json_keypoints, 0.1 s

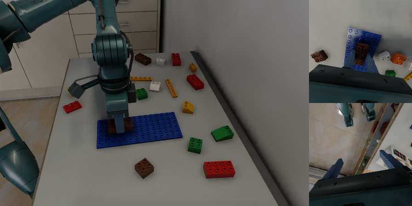R 351 -34 285, 0 0 -100, 0 100 0, 110. L 344 392 44, 0 0 -100, -84 54 0, 30. Base. Camera 691 183 463, -54 52 -66, 68 73 2
{"right": {"points": [350.9, -33.9, 405.4, 350.8, -98.8, 285.4, 350.9, 31.2, 285.5]}, "left": {"points": [343.7, 391.4, 164.2, 322.5, 405.4, 44.2, 364.9, 378.0, 44.2]}, "base": [0.0, 0.0, 0.000]}

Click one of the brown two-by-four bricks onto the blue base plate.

{"left": {"points": [344.1, 390.5, 160.2, 326.7, 402.3, 40.2, 361.6, 379.4, 40.2]}, "base": [0.0, -0.1, 0.000]}
